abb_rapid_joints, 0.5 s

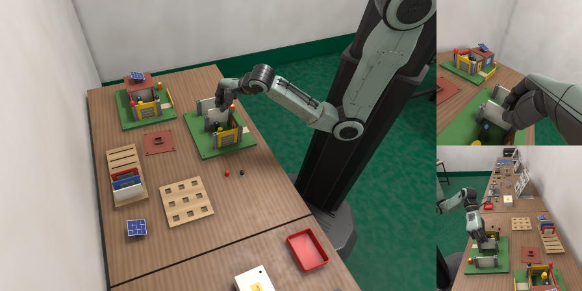R joints 60 -5 127 -29 -88 57, 231 -424 927, 17 -19 -97, -50 -86 8, 0, tips 20 46 148, 31 65 150, 8 64 150, -14 51 68. Torso joints 680. Base. Camera 914 95 1675, -52 -41 -75, -63 78 1
MoveAbsJ [59.6,-5.3,127.4,-28.7,-88.1,56.7], vmax, fine, tool0;
g_MoveTo 0.0;
Set_thumb [19.8,46.5,148.1];
Set_index [30.6,64.8,149.9];
Set_middle [7.9,64.2,149.6];
Set_ring [-13.6,51.5,67.7];
Set_torso [679.9];
Set_base [0.0,0.0,0.0];

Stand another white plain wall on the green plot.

MoveAbsJ [59.5,-7.4,123.3,-29.0,-82.6,59.8], vmax, fine, tool0;
Set_thumb [21.1,59.7,142.9];
Set_index [29.3,58.4,147.5];
Set_middle [7.5,57.1,146.8];
Set_ring [-13.5,50.6,68.1];
Set_base [0.0,0.1,0.0];
